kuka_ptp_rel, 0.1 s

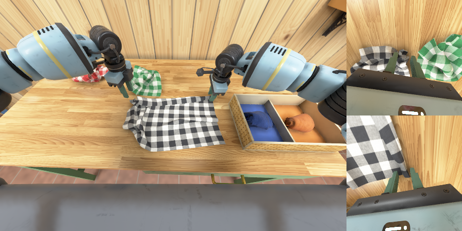R joints 116 32 -92 82 -100 80 -40, 618 -190 825, 14 0 -99, 99 0 14, 32. L joints 121 34 -91 83 -90 89 124, 592 205 875, 0 0 -100, 97 -25 0, 34. Torso joints 353. Base. Head 0 55. Camera 205 0 1243, 57 0 -82, 0 -100 0

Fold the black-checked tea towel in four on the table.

R: PTP_REL {A1 0.65, A2 -0.60, A3 0.39, A4 -1.24, A5 0.86, A6 1.22, A7 0.68}
